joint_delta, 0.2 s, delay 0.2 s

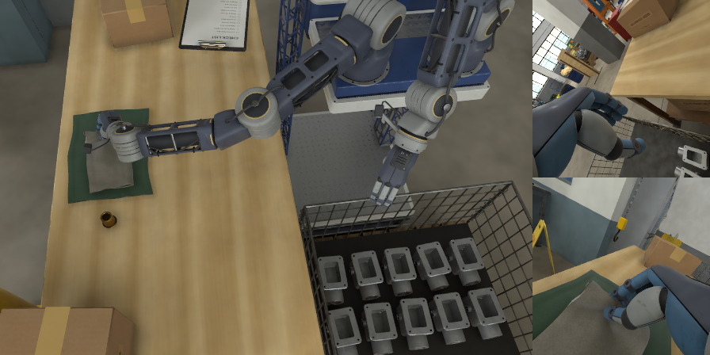R joints 53 106 -93 42 44 53 110, 240 -860 54, -21 -48 -85, -96 -8 28, 2, tips 12 27 104, 20 41 105, 3 42 106, -10 38 102. L joints -61 28 -26 121 -40 -12 49, 601 -200 230, 7 -5 -100, -81 57 -9, 41, tips 13 -12 104, 17 -66 105, 3 -66 105, -10 -66 102. Torso joints 667. Camera 993 -529 1049, -48 9 -87, 14 99 3

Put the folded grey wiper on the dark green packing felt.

R527515499497494466511498t503516495i497491496m501493496r500501500 L500500500500500500500499t500501500i500499500m500500500r499500501
